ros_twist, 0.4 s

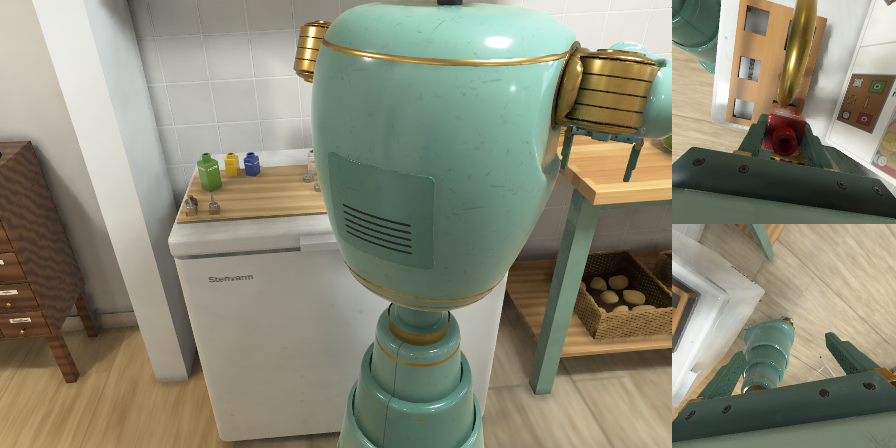R 354 -210 199, 0 0 -100, 0 -100 0, 110. L 519 92 117, -11 13 -99, 77 64 0, 44. Base. Camera -722 -341 673, 68 51 -52, 58 -81 -4

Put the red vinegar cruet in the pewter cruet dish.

right_twist: {linear: {x: 0.000, y: 0.000, z: 0.000}, angular: {x: 0.00, y: 0.00, z: 0.00}}
right_gripper: {position: 0.110}
left_twist: {linear: {x: -0.004, y: 0.002, z: -0.049}, angular: {x: 0.02, y: 0.03, z: 0.00}}
left_gripper: {position: 0.034}
cmd_vel: {linear: {x: 0.000, y: 0.000}, angular: {z: 0.000}}
